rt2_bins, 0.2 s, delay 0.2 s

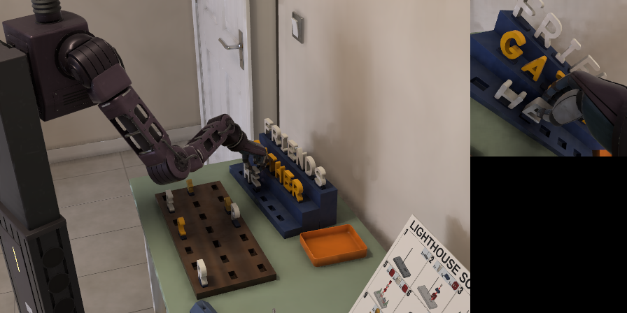R 527 -182 99, 5 -2 -100, 95 -30 5, 8, tips 14 29 104, 20 49 105, 5 50 104, -8 36 47, -18 35 42. Base. Camera -541 -1447 1063, 54 69 -48, 77 -64 -4

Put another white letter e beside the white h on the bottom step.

0 129 128 125 128 128 128 255 128 128 128 128 128 128 128 128 128 128 128 128 128 128 128 128 128 128
